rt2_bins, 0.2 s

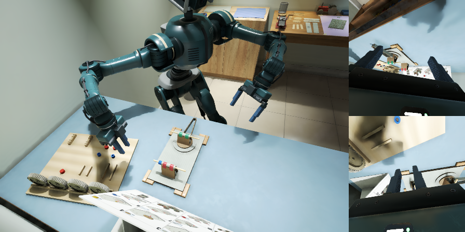R 306 -587 115, 18 11 -98, -52 85 0, 28. L 485 -107 127, -10 -56 -82, 98 -18 0, 110. Base. Camera 825 -676 712, -61 40 -69, 61 79 -9

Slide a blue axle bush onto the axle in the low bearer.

0 114 118 127 115 150 131 190 128 128 128 128 128 128 0 128 128 128
